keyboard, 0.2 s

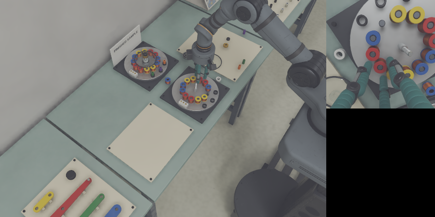R 153 1126 911, 0 100 -1, -38 0 -92, 35. Base. Camera 2035, -2 84 55, 100 2 0

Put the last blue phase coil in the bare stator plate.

> a20 r13 w2 q2 z3
